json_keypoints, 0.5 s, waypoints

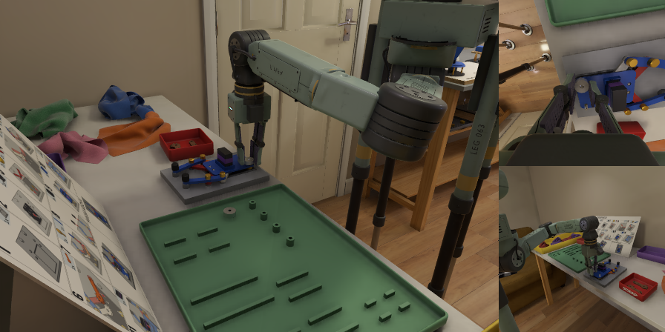R 498 -257 52, -1 -1 -100, 88 -48 0, 22. Camera 1118 265 436, -68 -57 -45, -64 76 1
{"arm": {"points": [498.7, -255.5, 172.1, 479.5, -246.8, 52.1, 516.4, -267.0, 52.1]}}

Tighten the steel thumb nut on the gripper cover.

{"arm": {"points": [499.8, -254.5, 172.1, 492.9, -239.8, 52.1, 506.6, -269.5, 52.1]}}
